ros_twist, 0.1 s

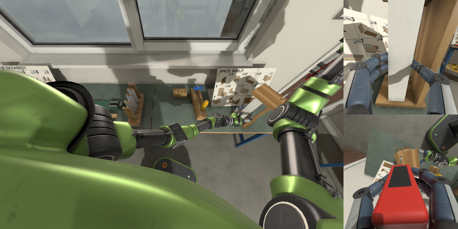R 698 -395 490, -1 1 -100, -77 64 1, 35, tips 0 -25 145, 12 27 146, -12 27 146. L 660 -296 148, 85 -52 0, -52 -85 0, 41, tips 0 28 144, 12 -30 146, -12 -30 146. Base. Camera 96 23 831, 43 19 -88, 40 -92 0

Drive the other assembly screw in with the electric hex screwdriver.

right_twist: {linear: {x: -0.015, y: 0.012, z: -0.046}, angular: {x: -0.06, y: -0.02, z: 0.00}}
right_gripper: {position: 0.020}
right_thumb: {thumb_x: 0.000, thumb_y: 0.000, thumb_z: 0.000}
right_index: {index_x: 0.000, index_y: 0.000, index_z: 0.000}
right_middle: {middle_x: 0.000, middle_y: 0.000, middle_z: 0.000}
left_twist: {linear: {x: 0.000, y: 0.000, z: 0.000}, angular: {x: 0.00, y: 0.00, z: 0.00}}
left_gripper: {position: 0.026}
left_thumb: {thumb_x: 0.000, thumb_y: 0.000, thumb_z: 0.000}
left_index: {index_x: 0.000, index_y: 0.000, index_z: 0.000}
left_middle: {middle_x: 0.000, middle_y: 0.000, middle_z: 0.000}
cmd_vel: {linear: {x: 0.000, y: 0.000}, angular: {z: 0.00}}
